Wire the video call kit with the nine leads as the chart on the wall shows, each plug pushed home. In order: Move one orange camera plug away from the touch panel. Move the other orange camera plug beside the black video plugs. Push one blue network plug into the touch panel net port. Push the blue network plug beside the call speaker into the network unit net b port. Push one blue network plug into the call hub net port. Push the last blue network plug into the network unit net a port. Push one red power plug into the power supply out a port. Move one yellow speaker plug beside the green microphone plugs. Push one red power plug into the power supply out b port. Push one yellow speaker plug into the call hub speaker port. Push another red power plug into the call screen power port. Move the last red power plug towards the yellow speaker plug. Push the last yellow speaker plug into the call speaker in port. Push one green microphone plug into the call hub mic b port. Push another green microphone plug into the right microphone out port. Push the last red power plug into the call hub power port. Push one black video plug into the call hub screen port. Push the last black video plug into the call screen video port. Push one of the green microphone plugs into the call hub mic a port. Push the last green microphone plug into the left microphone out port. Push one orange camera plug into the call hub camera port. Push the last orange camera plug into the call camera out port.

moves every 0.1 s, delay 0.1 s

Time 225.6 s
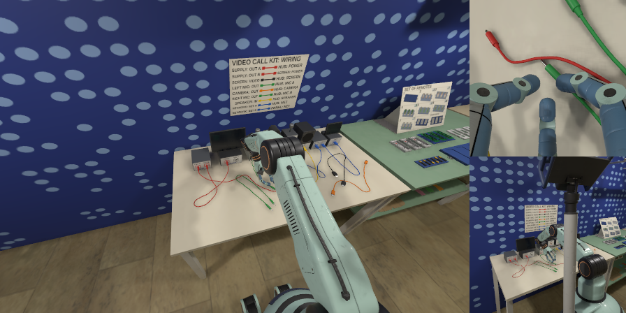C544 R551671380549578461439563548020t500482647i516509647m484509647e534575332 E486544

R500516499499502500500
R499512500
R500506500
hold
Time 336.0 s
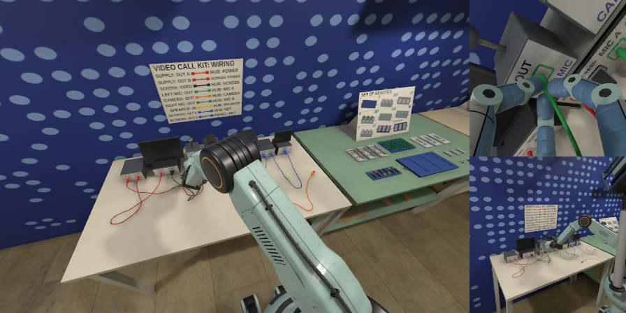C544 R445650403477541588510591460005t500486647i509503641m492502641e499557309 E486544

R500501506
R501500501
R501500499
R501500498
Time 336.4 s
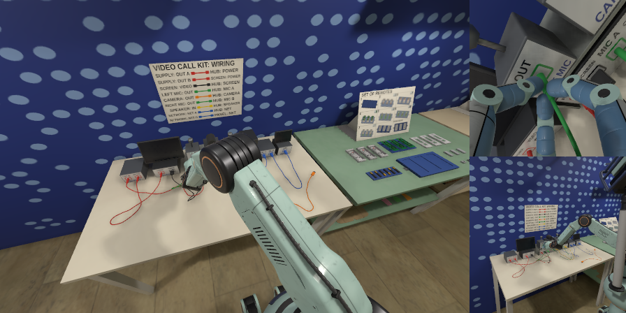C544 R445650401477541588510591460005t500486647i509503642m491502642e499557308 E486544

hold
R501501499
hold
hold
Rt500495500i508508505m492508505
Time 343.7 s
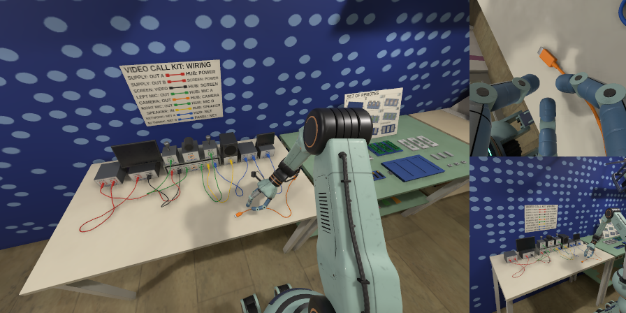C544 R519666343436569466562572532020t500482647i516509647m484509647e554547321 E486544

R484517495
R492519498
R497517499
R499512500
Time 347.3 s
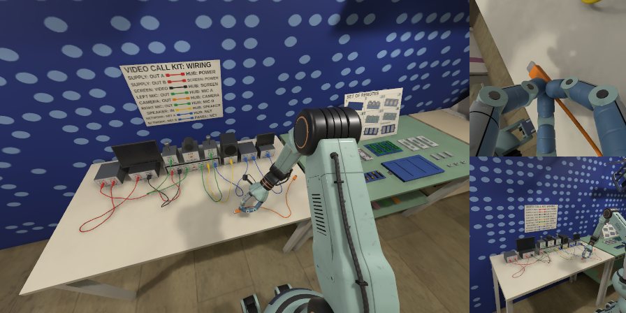C544 R511667340436570467562572532001t500490647i507503642m493502643e549547321 E486544

hold
hold
R490494497500501499500
R479489493500502496500
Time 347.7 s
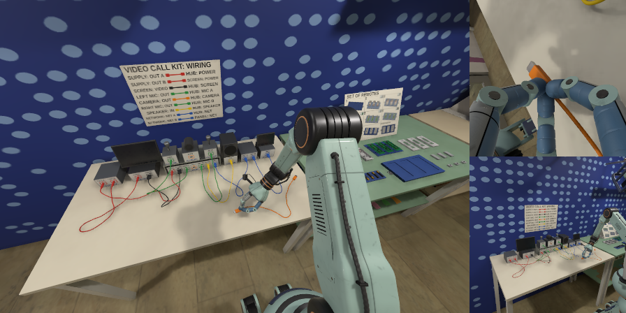C544 R510667340436570467562572532001t500490647i507503642m493502643e549546320 E486544

R465490489500505492500
R453494486499508489500
R444496488499514487500
R440496493500520485500
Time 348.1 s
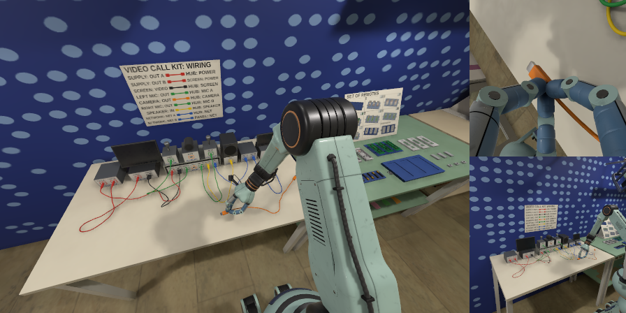C544 R493663335443577472574563524001t500490647i507503642m493502643e539539314 E486544

R441496501501526486500
R444496508503529489500
R450497515504531493500
R457498520504532496500
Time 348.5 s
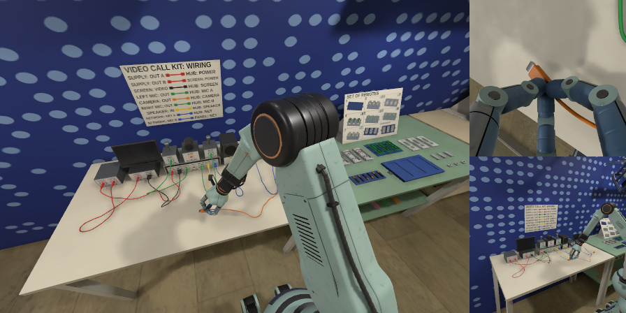C544 R468662337453588494588547493001t500490647i507503642m493502643e524533303 E486544

R466499525504533498500
R473499531506532499500
R480499539512526498500
R483500546517522497500
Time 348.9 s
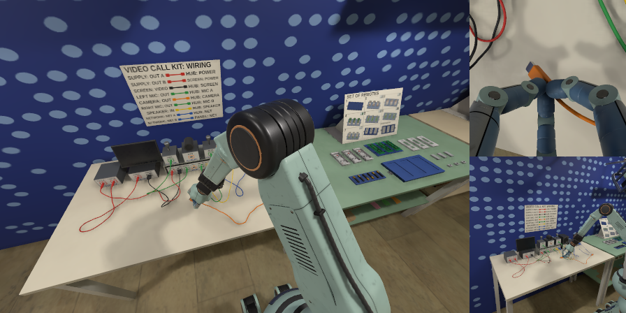C544 R454662349459589522578546457001t500490647i507503642m493502643e514534299 E486544

R486501546513524500500
R488502545509529506500
R489505545507530509500
R488509547507529511500
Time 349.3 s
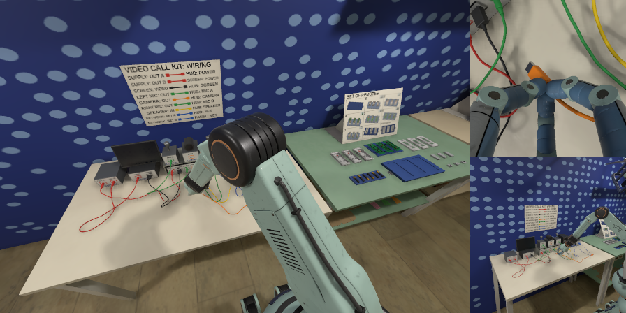C544 R449663369471582550555557439001t500490647i507503642m493502643e506541301 E486544

R490512545507525511500
R492512543507520510500
R494512536505512506500
R497511530504505503500
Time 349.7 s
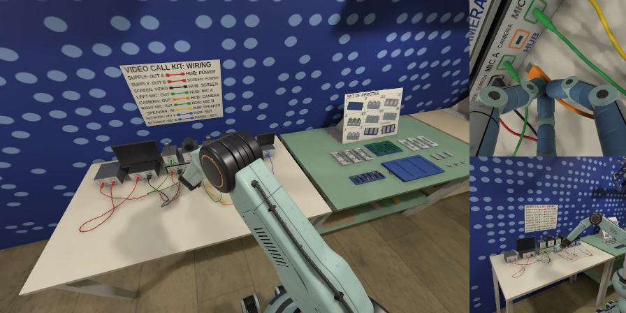C544 R444667388479573565524568431001t500490647i507503642m493502643e500554306 E486544

R499507518
R500503507501500501500
hold
hold
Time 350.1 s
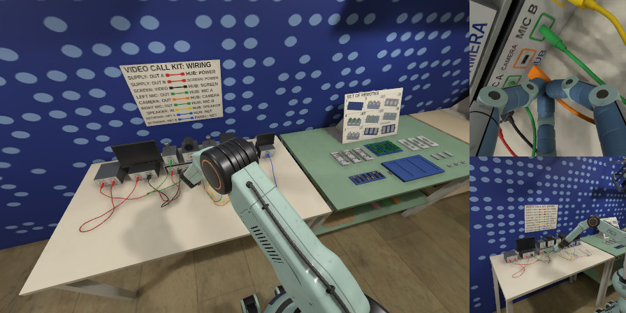C544 R443669394479571567521570432001t500490647i507503642m493502643e498561310 E486544

hold
R501500502
R502500504
R501500505
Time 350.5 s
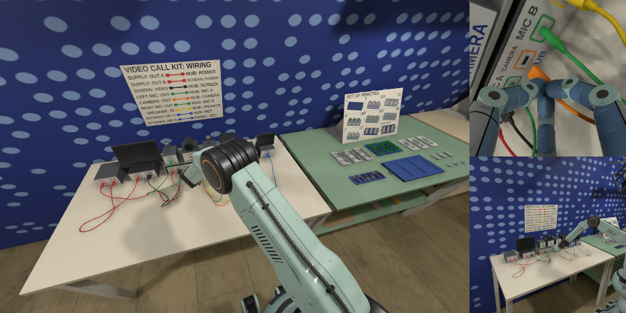C544 R444669395479571567521570432001t500490647i507503642m493502643e498561310 E486544

R499500504
R499500504
R499500504
R499500504
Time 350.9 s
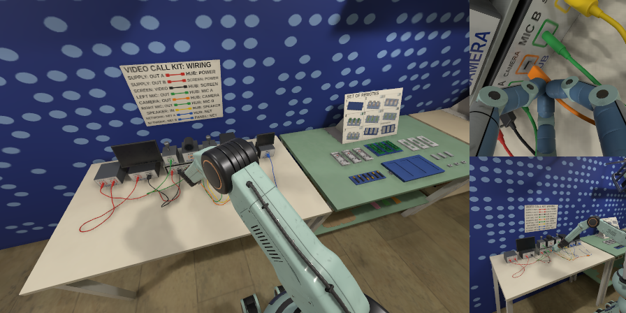C544 R444670396479571567521570432001t500490647i507503642m493502643e499562311 E486544

R499499504
hold
R500500503
Rt500499500
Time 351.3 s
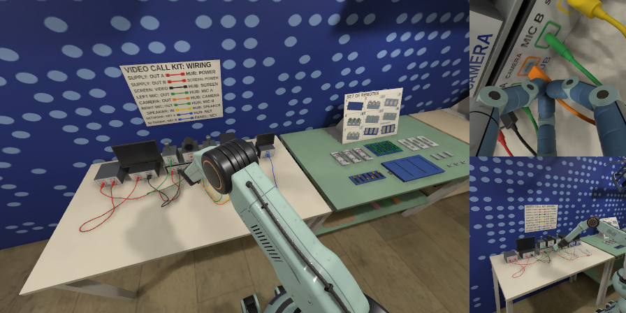C544 R443669397479571567521570432001t500490647i507503642m493503643e498563311 E486544

hold
R500500502501500500500
R500501501507500501500
R500502500513500503500
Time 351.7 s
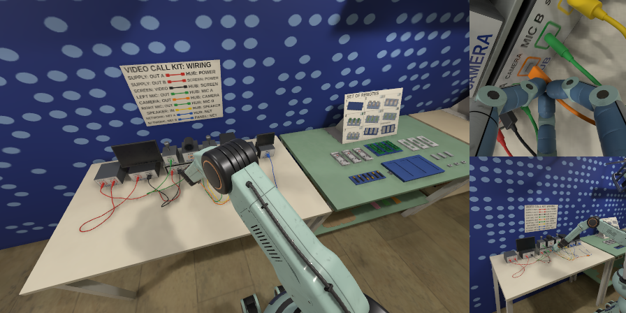C544 R443670397479570568521571433002t500489647i507504642m493503643e498563311 E486544

R498502500516500504500t500501500
R498502500517500505500
R498502501517500505500
R498501502515500504500
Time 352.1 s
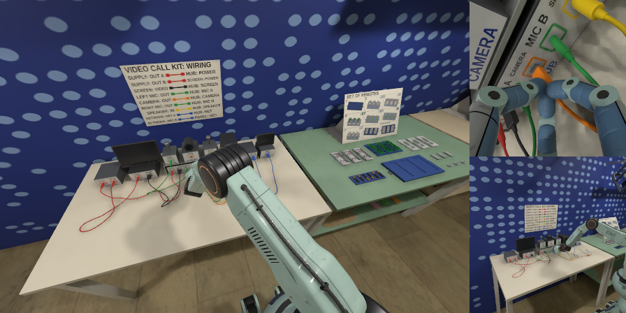C544 R443670397475551582516586451001t500490647i507504642m492503643e496566311 E486544

R498500504510500503500
R498500507
R498499511
R498499513
